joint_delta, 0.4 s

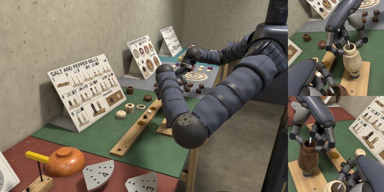R joints 49 43 -62 126 59 -64 40, 403 -26 135, -22 26 -94, 77 64 0, 17, tips 17 24 107, 17 68 108, 6 45 63, -10 42 56, -22 42 51. L joints 43 53 -52 125 77 -63 16, 396 89 136, -26 -22 -94, -64 76 0, 18, tips 17 -24 106, 17 -69 108, 7 -45 62, -10 -42 56, -22 -41 51. Torso joints 720. Base. Camera 120 1014 579, 38 -84 -39, -91 -41 2

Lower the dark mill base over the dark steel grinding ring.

R451500477472452548475485t501503498i500494498m500500500r500500500l500500500 L450496477471460548463485t501497499i501505498m500501500r500501500l501500501 B500500500
